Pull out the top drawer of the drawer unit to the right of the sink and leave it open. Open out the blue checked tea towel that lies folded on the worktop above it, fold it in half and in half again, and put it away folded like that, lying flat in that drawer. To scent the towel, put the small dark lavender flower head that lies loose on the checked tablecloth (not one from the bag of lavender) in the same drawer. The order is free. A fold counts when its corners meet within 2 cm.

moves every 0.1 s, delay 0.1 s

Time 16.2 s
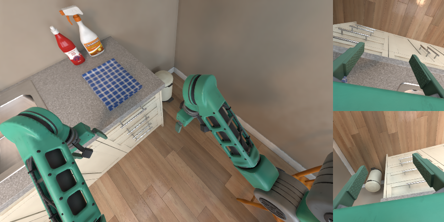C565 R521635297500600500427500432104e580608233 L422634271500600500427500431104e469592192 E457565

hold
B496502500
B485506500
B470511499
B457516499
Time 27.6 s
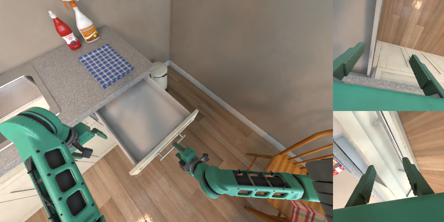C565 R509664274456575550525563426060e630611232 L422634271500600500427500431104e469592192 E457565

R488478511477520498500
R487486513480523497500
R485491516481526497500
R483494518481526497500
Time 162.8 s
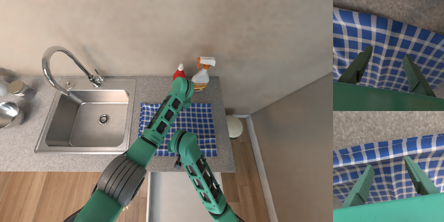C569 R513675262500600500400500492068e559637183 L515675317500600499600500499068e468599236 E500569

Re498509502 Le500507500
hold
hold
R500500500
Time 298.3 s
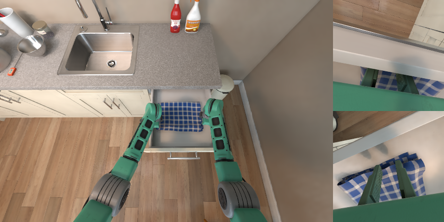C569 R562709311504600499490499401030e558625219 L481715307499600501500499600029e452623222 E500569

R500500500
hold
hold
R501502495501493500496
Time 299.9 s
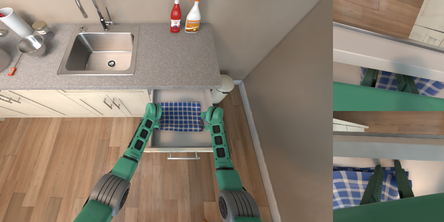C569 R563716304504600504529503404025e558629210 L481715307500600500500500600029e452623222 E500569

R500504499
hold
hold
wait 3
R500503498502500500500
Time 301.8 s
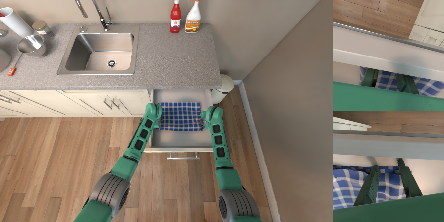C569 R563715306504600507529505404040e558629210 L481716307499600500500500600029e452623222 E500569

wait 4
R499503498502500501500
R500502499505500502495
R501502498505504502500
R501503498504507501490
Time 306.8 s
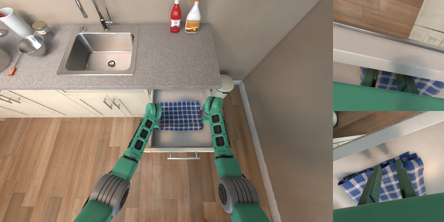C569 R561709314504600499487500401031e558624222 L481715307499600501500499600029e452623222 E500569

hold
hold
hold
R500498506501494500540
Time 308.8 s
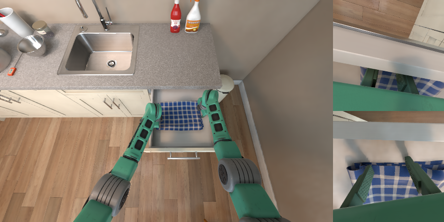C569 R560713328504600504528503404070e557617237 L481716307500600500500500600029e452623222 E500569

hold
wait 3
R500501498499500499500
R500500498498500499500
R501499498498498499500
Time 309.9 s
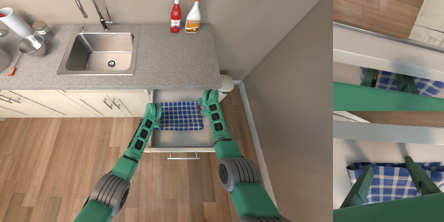C569 R560713328504600505531503405071e557617236 L481715307500600500500500600029e452623222 E500569

R500502500502500501500
hold
R500502499501500500505
R500502500500501500500
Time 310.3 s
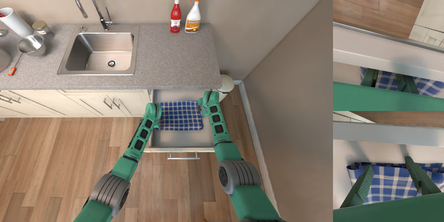C569 R560713328503600507531505405070e558618235 L481716307500600500500500600029e452623222 E500569

R500502501500501500509
R500501502500502500500
R500501501500502500513
R500501501500503500500
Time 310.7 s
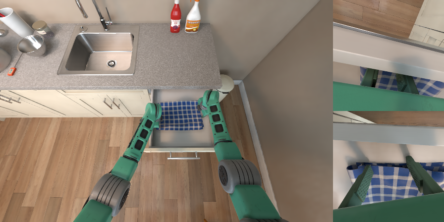C569 R560713329503600507529505404082e558617236 L481716307500600500500500600029e452623222 E500569

R500502500500503500506
R500502501
R500502501500502500500
hold
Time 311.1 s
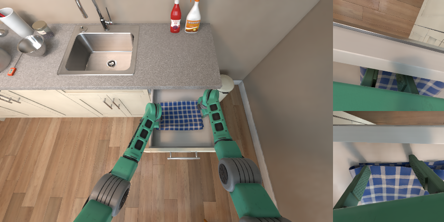C569 R561713330503600506526505404088e558616237 L481716307499600500500500600029e452623222 E500569

hold
hold
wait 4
R500501500503500501500
R500500500505500501492
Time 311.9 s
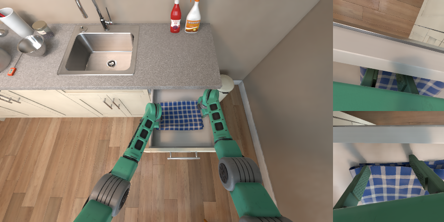C569 R561712330503600507525506403088e558617237 L481716307500600500500500600029e452623222 E500569

R500500498506499501500
R500501497506498501490
R500502496504498501500
R500502497503498501490
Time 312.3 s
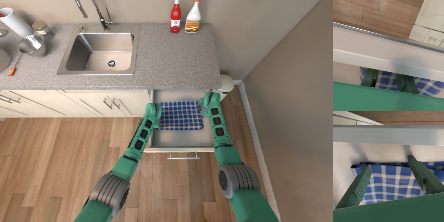C569 R561712329502599514527513405077e558621230 L481715307500600500500500600029e452623222 E500569

R500502497502498501492
R500502496502497500492
R500501496501497500500
R500502497501497500500
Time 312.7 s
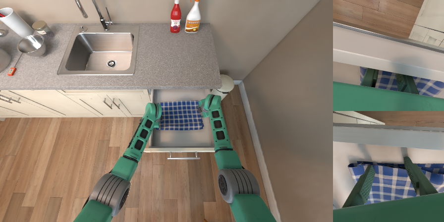C569 R560713328501599516531515406065e558623227 L481715307500600500500500600029e452623222 E500569

R500503498498498500500
R500504498494499498500
R500505498492500498500
R500505497493500498500
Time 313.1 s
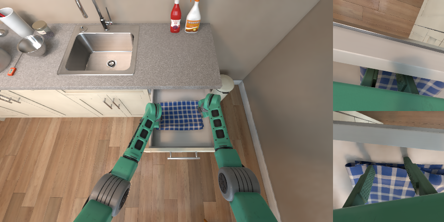C569 R560713328502599510533509406064e558620231 L481716307499600500500500600029e452623222 E500569

R500504497495500498500
R500503498498500499505
R500502499500501500500
R500502500500502500510
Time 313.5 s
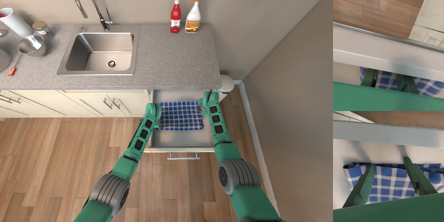C569 R561714327503600506532505406064e558618235 L481716307500600500500500600029e452623222 E500569

R500502501499502500500
R499501502500503500514
R500501502500503500500
R500502501500503500500
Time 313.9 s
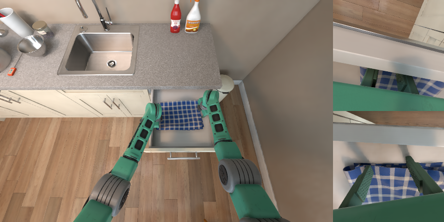C569 R561713329504600505529504404078e558617236 L481716307499600500500500600029e452623222 E500569

hold
hold
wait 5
R499495499
R499488498500501500490
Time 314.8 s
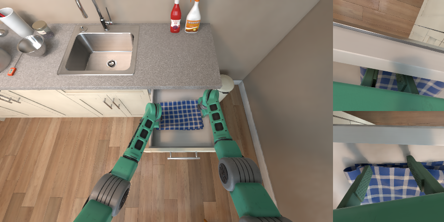C569 R561713329504600505527504404078e558617237 L481715307500600500500500600029e452623222 E500569

R497484493500505500490
R495485488500509501460
R491489480499512503460
R490491476499514503460
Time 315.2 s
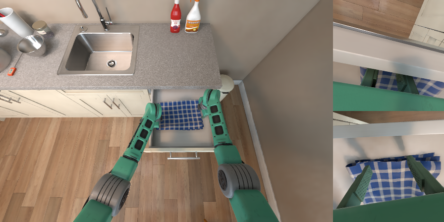C569 R559707324502600504517504402077e557620230 L481715307500600500500500600029e452623222 E500569

R491494475499514503460
R491498475499512502460
R492501476499507501460
R493504478500502501460
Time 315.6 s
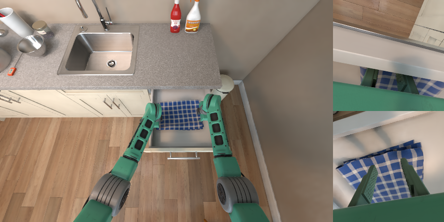C569 R555705314500600503501503400043e557625219 L481715307500600500500500600029e452623222 E500569

R494506478
R495507479
R495508481
R496510485
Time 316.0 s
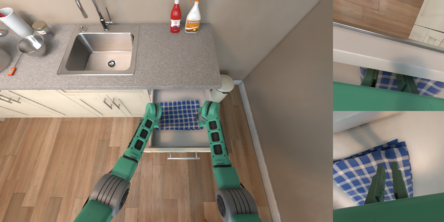C569 R553708306500600503501503400012e556628210 L481715307500600500500500600029e452623222 E500569

R497511491
R499511496
R500511499
R500511500
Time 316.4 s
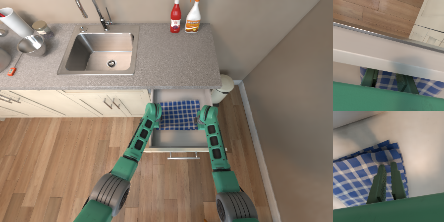C569 R552712303500600503501503400012e556629209 L481715307500600500500500600029e452623222 E500569

R500510500
R500507500
R500506500
R500505499
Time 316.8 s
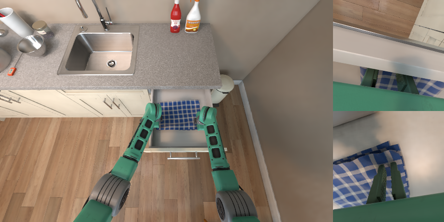C569 R552715304500600503501503400012e556629210 L481715307500600501500499600029e452623222 E500569

hold
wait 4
R502501500
R503501500
R505501500
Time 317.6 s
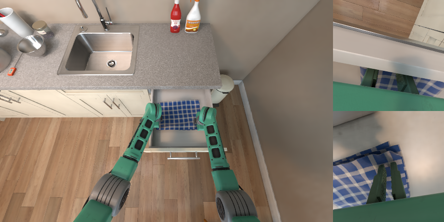C569 R552716304500600503501503400012e556629210 L481715307500600500500500600029e452623222 E500569

R505501500
R505501500
R505501500
hold
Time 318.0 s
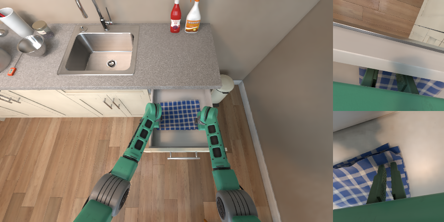C569 R554716304499600503501503400012e557629210 L481715307500600500500500600029e452623222 E500569

R502501500
hold
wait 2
R501497499
R501493499
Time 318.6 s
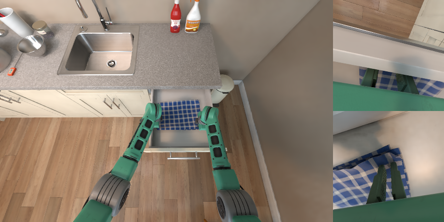C569 R555716304499600503501503400012e557629210 L481715307500600500500500600029e452623222 E500569

R501490500
R500490501500500500519
R501488502
R502487504
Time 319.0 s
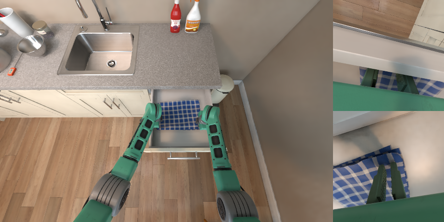C569 R555712304499600503501503400012e557629209 L481715307500600500500500600029e452623222 E500569

R504489508499502499500
R507493512499504499500
R509496515498506498500
R511499516498507498500
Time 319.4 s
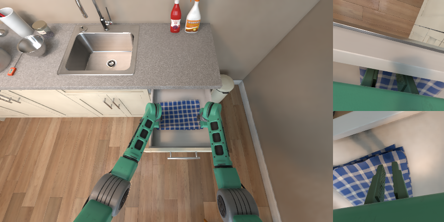C569 R557708308501600503497503400024e557627215 L481715307500600501500499600029e452623222 E500569

R510501517499508498500
R510501516499508499500
R506501509499505499500
R503500504
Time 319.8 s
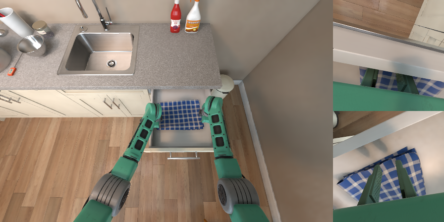C569 R561708314503600500487500401031e558624223 L481715307499600501500499600029e452623222 E500569

hold
hold
hold
hold
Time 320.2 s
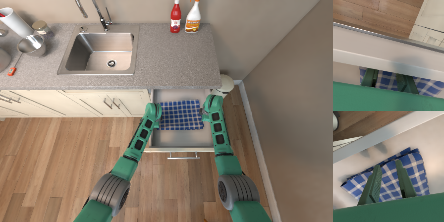C569 R561708315503600500486500401031e558624223 L481715307500600500500500600029e452623222 E500569

L499494499
L500487499
L503482501500496500500
L507484503500492500500
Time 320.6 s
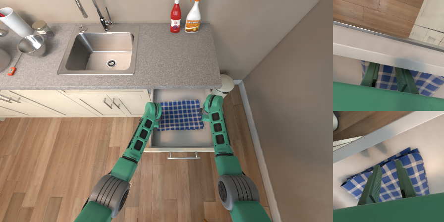C569 R561708315503600500486500401031e558624223 L481711307499600500498500600030e452623221 E500569

L511487504500487500500
L513489505500483500500
L515490506500481500500
L514491506499481500500
